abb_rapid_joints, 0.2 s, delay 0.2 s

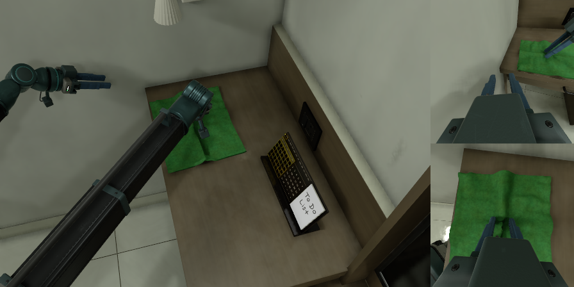R joints 0 205 205 21 -70 -49, 943 -85 815, 34 34 -88, 71 -71 0, 30. L joints 9 119 122 44 -45 -53, 871 184 903, 78 -37 -51, -42 -91 1, 30. Torso joints 536. Camera 310 -543 1706, 52 31 -80, 50 -86 0
T_ROB_R: MoveAbsJ [-0.3,205.2,205.2,20.8,-70.0,-48.5], vmax, fine, tool0;
T_ROB_R: g_MoveTo 30.2;
T_ROB_L: MoveAbsJ [9.1,119.5,122.2,43.8,-44.7,-53.1], vmax, fine, tool0;
T_ROB_L: g_MoveTo 30.2;
Set_torso [536.5];

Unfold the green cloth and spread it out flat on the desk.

T_ROB_R: MoveAbsJ [-1.5,214.8,214.8,15.8,-73.7,-45.9], vmax, fine, tool0;
T_ROB_L: MoveAbsJ [9.1,120.3,123.0,43.6,-44.8,-52.9], vmax, fine, tool0;
